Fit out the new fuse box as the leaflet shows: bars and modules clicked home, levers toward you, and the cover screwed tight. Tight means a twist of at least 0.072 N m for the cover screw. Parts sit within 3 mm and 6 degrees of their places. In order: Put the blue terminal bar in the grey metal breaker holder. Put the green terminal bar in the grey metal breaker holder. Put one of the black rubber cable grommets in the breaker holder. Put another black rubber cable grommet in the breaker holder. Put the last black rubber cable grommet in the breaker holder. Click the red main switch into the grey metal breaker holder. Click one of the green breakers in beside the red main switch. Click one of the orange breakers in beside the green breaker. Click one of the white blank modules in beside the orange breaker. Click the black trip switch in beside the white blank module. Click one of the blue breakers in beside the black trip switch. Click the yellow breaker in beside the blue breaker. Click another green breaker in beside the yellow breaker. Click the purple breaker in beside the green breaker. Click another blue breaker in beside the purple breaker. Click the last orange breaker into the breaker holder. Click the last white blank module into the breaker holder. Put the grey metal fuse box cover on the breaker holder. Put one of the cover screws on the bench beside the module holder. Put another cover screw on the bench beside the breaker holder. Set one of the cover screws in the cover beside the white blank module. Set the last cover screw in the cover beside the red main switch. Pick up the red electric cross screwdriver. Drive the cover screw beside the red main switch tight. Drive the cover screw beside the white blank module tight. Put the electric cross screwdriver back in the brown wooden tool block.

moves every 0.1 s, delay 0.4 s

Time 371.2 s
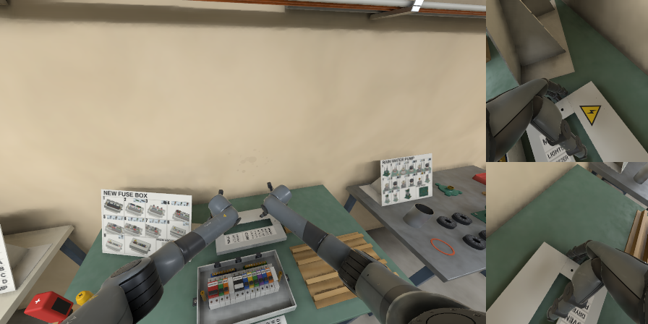C535 R538678384451587507585546525096t517487622i529607623m506607625r482605620e574612292 L475681372542586528587453514096t517513622i529392623m506397625r482398622e446600281 E486534

R495492499m500484501r501492504 L507490500m500510502r501508503
R494491499m500485501r501492503 L507490500m500512503r501509504
R494491498m500487501r501493502 L507490500m500510504r501511504
R494491499i500501500m500488502r501494501 L507490500i500501500m500511504r501513504
R493492499i500502500m500490502r500497499 L508491500m500513503r501516503
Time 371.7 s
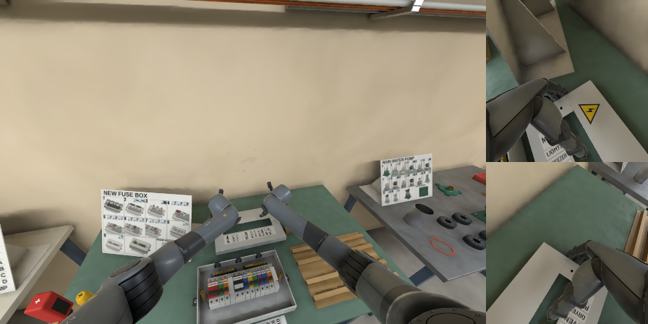C535 R538677384450587507585546525096t517487622i529605624m506604624r482602622e575612292 L475679372542586528587452514096t517513622i529392623m506393623r482394620e445600281 E486534

R493493499m500491502r500500498 L507492501m500515502r501514502
R493496498m500490501r500501498 Lm500513501r501510501
Rm500489500r500498499 Lm500510500r501508500
Ri500502499m500489500r500496500 Lm500506499r501506500
Ri500503499m500488501r501494502 Lm500504498r500505500
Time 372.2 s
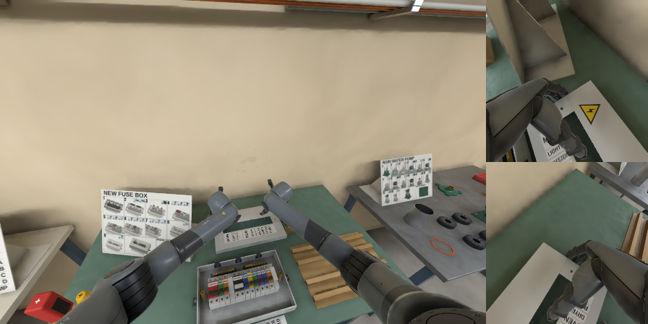C535 R538673384451587507585546525096t517487622i529606623m506605625r482604621e576612292 L475675372542586528587453514096t517513622i529393623m506394626r482396622e443600281 E486534

Ri501505498m500486501r501492504 Lm500504498
Ri501506497m500485501r501493504
Ri500499500m500483501r501493504 Lm500508501r501509502
Ri500497501r501491503 Lm500511503r501512503
Ri500498501r501491502 Li500501501m500510504r501513503
